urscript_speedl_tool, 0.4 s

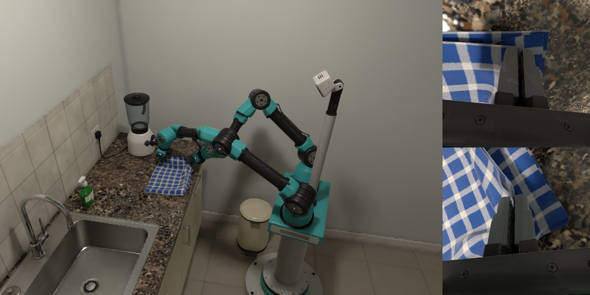R -138 1166 1639, -76 57 30, 44 11 89, 3. L -302 1181 1659, -20 95 24, 27 -18 95, 3. Camera 2135, 3 55 84, 100 -5 0

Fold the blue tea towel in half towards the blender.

speedl(in_tool([-0.009, 0.032, 0.025, -0.04, 0.01, 0.01]), a=5) # right
rq_move(255) # right
speedl(in_tool([0.003, 0.029, 0.037, 0.06, -0.01, -0.02]), a=5) # left
rq_move(255) # left
